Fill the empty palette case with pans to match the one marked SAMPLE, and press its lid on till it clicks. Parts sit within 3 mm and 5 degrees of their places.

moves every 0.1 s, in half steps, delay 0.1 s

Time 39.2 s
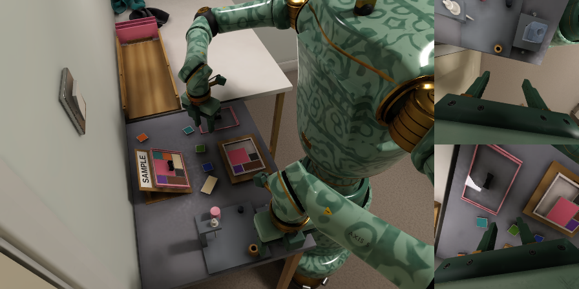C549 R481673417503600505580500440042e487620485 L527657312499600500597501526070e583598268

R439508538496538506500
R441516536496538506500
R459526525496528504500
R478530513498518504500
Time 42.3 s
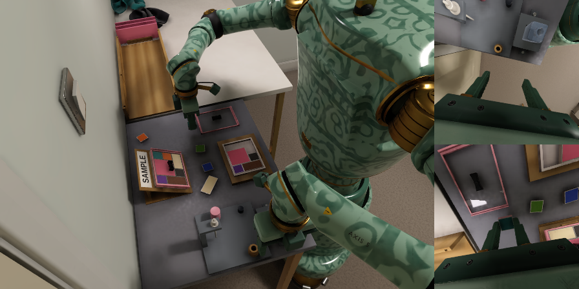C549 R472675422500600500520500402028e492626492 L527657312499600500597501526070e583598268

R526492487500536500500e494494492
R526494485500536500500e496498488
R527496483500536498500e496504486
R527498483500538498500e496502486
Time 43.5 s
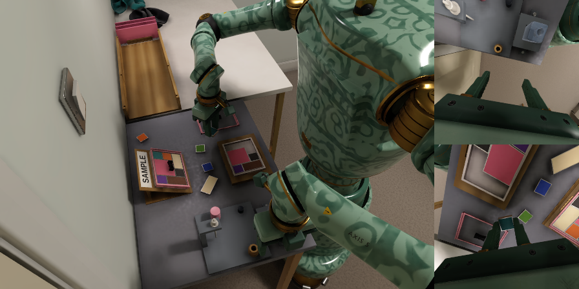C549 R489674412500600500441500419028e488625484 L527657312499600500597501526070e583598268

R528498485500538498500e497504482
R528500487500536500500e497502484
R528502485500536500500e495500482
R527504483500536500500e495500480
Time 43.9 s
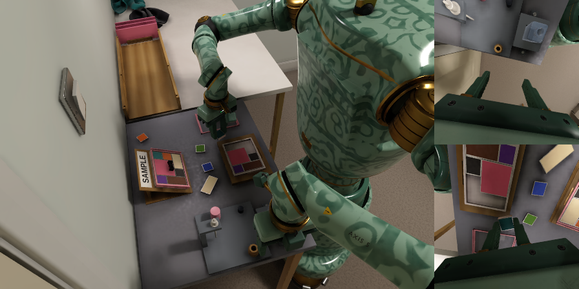C549 R495673409501600500421501438028e488626480 L527657312499600500597501526070e583598268

R527506483500538500500e497506480
R528508485500538500500e501514480
R522512489500532500500
R516518491500522500500
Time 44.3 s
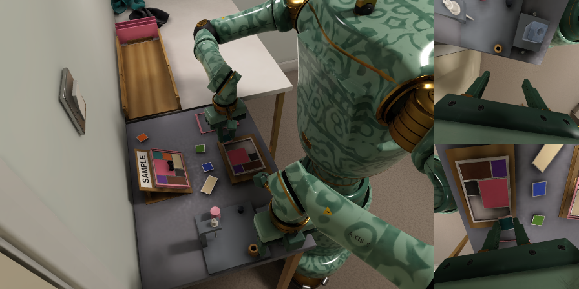C549 R500675405501600500407501462028e487627476 L527657312499600500597501526070e583598268

R508518496498512500500
hold
hold
hold
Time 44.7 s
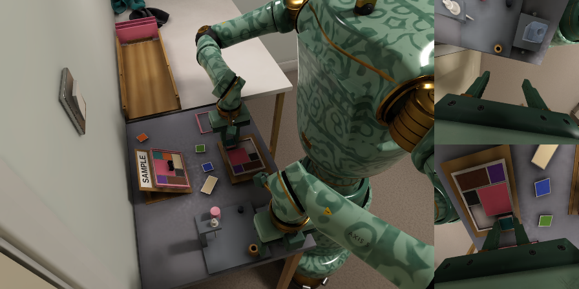C549 R502678404501600499404500472028e488630475 L527657312499600500597501526070e583598268

R502508500502502500500
R502516500
R502512500500502500500
R502504500
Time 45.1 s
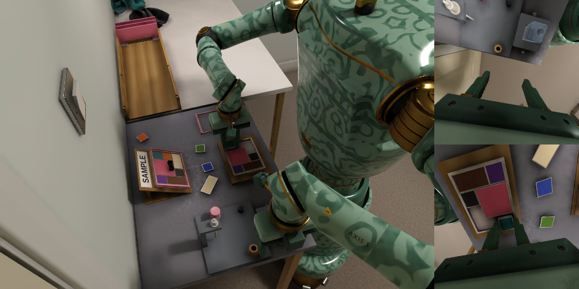C549 R502680404501600500404501473028e489631475 L527657312499600500597501526070e583598268

R502500496
R504500494
R502502494
R500504498
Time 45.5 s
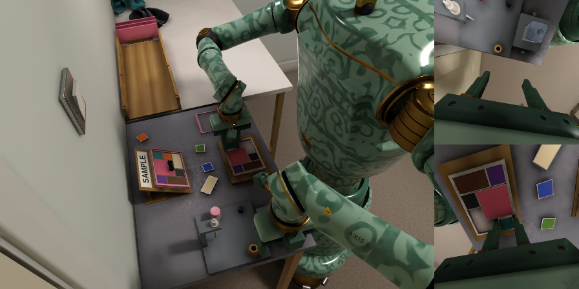C549 R503681403501600500404501474028e489632474 L527657312499600500597501526070e583598268

R498506500
R496506502e496494502
R496504502
hold
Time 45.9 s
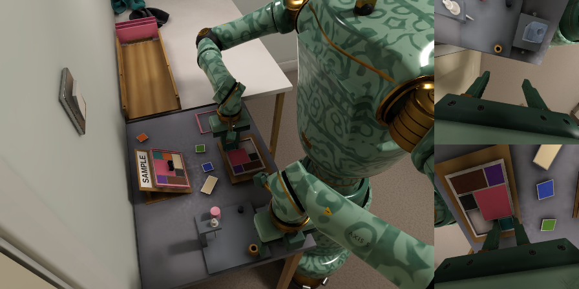C549 R502682403500600500404500474028e489632474 L527657312499600500597501526070e583598268

hold
hold
R500498500500500500514
R500498500500500500513
hold
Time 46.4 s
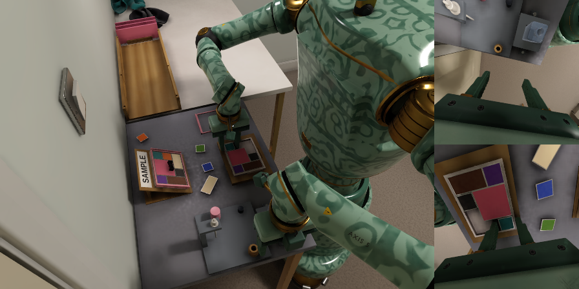C549 R502682403501600500404501474042e488631474 L527657312499600500597501526070e583598268

hold
R498486502500502500500
R488464502500508500500
R468454507500520500500
R440460512500530500500
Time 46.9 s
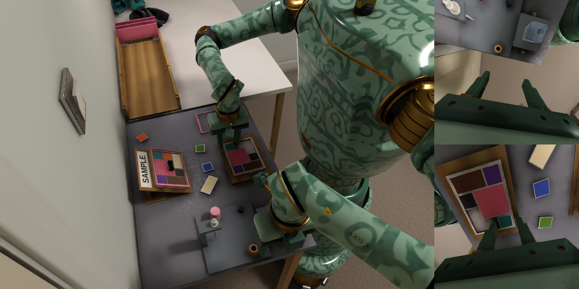C549 R501678403501600500403501476041e488629474 L527657312499600500597501526070e583598268

R419474517500538500500
R411486519500540500500
R409494521500540502500
R409496523500538502500
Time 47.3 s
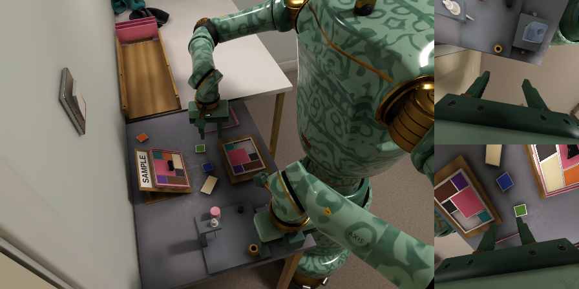C549 R485673407501600500400501502041e487625479 L527657312499600500597501526070e583598268

R409498521500538502500
R407498521500540502500
R411502521500540502500
R413504521500540502500
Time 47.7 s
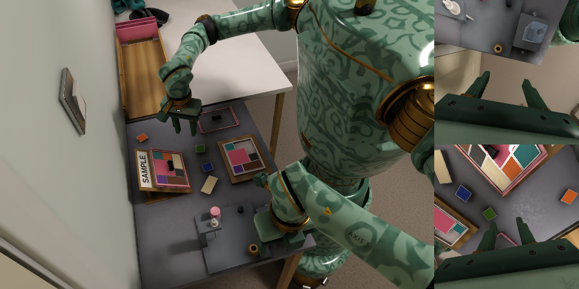C549 R466672411501600499405501530041e487624480 L527657312499600500597501526070e583598268

R411504521500540502500
R409500521500538502500
R407504523500538502500
R411512523500540502500
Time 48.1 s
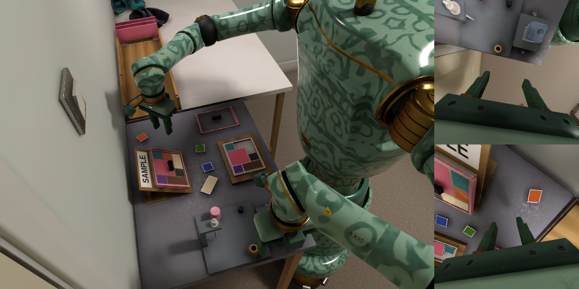C549 R447673416501600499417501556041e486623477 L527657312499600500597501526070e583598268

R429522516500534502500
R456532509500524502500
R480532505500512502500
R492518502
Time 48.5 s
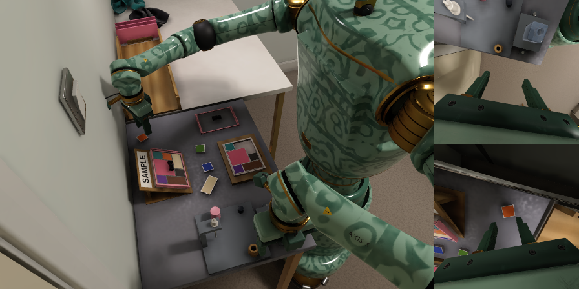C549 R432677420501600499433501575041e485623469 L527657312499600500597501526070e583598268

R498504500500502502500
hold
hold
R500510500
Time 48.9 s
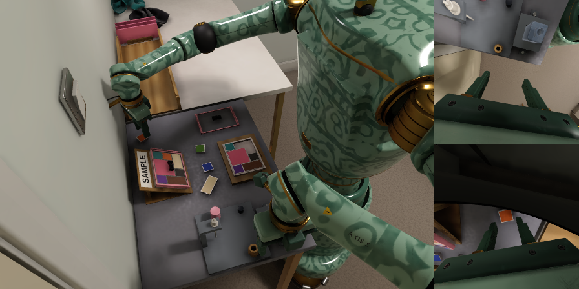C549 R431680420500600499435501576041e485624468 L527657312499600500597501526070e583598268

R500522498
R498526498
R498522500
R500514500
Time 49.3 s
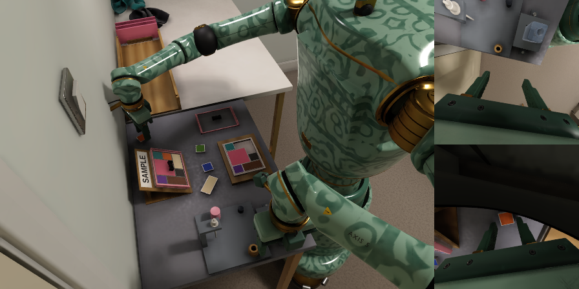C549 R430683420500600499435501576041e485626467 L527657312499600500597501526070e583598268

hold
hold
hold
R500498500500500500479
hold
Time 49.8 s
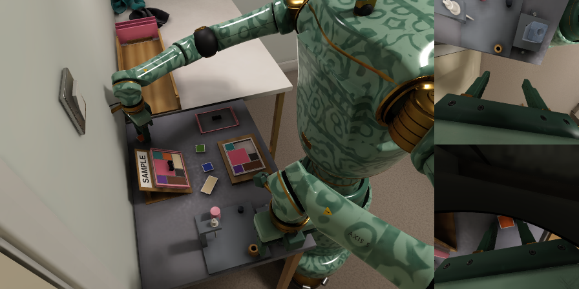C549 R430685420500600499435501576041e486627467 L527657312499600500597501526070e583598268

hold
hold
R502486502500498500500
R504464502500494500500
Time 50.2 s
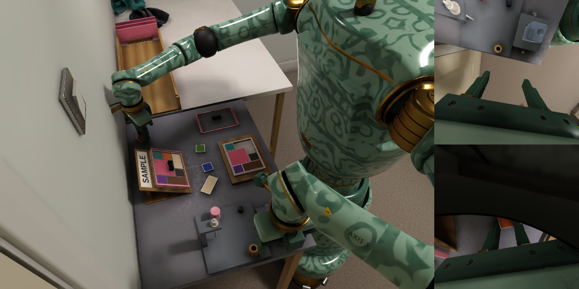C549 R430685420500600499435501576028e486627467 L527657312499600500597501526070e583598268

R518448499500486500500
R542442495500474500500
R568450492500466500500
R586470489500464500500
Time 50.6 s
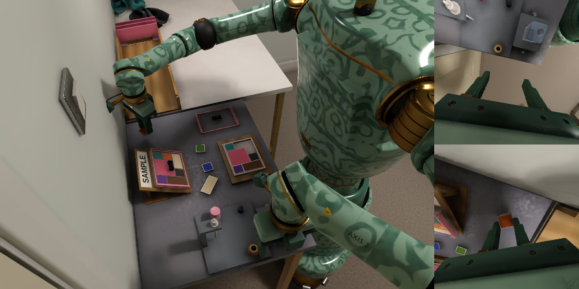C549 R436675419499600499425500566028e485623472 L527657312499600500597501526070e583598268

R594486487500464498500
R596496487502464496500
R596498485502464498500
R596500485500464498500
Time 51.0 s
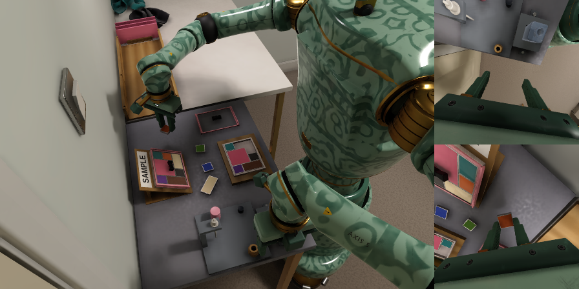C549 R455672416499600500411499545028e487623481 L527657312499600500597501526070e583598268

R598500487500464498500
R596502487500464498500
R598502487500464498500
R600500487500462498500
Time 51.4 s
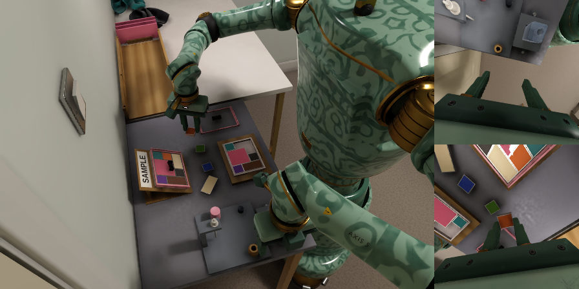C549 R475672413499600499402499520028e488624484 L527657312499600500597501526070e583598268

R598498487500464498500
R596500485500464498500
R596504485500464498500
R596510487500464498500
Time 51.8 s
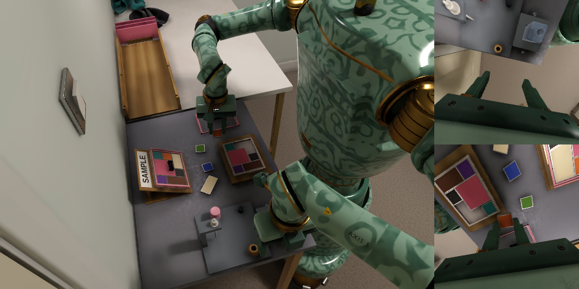C549 R495672410500600499400500493028e488625482 L527657312499600500597501526070e583598268

R580520489500470498500
R548530492500478500500
R524526495500488500500
R510512500
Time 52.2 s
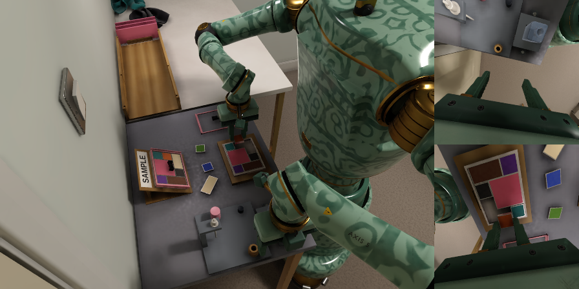C549 R509677408500600500403500474028e488629477 L527657312499600500597501526070e583598268

R502502500
R500500500
hold
hold
R500508500
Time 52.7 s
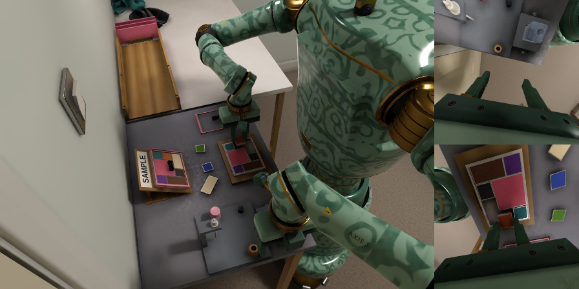C549 R510678408500600500404500473028e488630477 L527657312499600500597501526070e583598268

R500514500
R500512500
R500506500
R500502496
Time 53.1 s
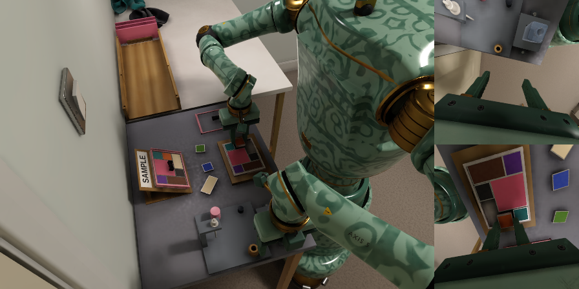C549 R509680408500600500404500473028e489631477 L527657312499600500597501526070e583598268

R500502494
R502504496
R502506500
R498504500
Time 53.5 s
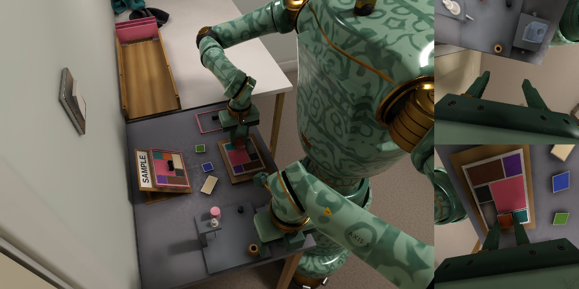C549 R509681407500600500404500473028e489632476 L527657312499600500597501526070e583598268

R494502500
hold
hold
hold
